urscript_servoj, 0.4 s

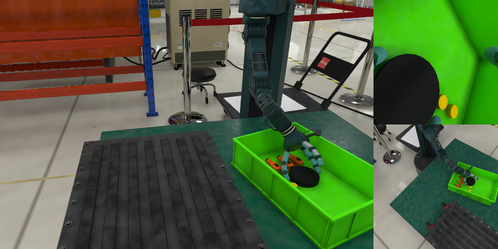R joints -33 49 46 43 -80 22, 595 466 537, 50 65 -57, 86 -30 41, 140, tips 0 -78 152, 66 38 152, -69 40 153. Torso joints 269. Camera 1565 612 1184, -73 -51 -46, -57 82 -1
servoj([-0.5721, 0.8633, 0.8037, 0.7472, -1.4033, 0.3823])
rq_move(14)
set_thumb([0.000, -0.078, 0.152])
set_index([0.066, 0.038, 0.152])
set_middle([-0.069, 0.040, 0.153])
set_torso([0.269])

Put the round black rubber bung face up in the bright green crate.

servoj([-0.5717, 0.8607, 0.8914, 0.7393, -1.4669, 0.4402])
rq_move(16)
set_thumb([0.000, -0.077, 0.152])
set_index([0.067, 0.038, 0.152])
set_middle([-0.067, 0.039, 0.153])
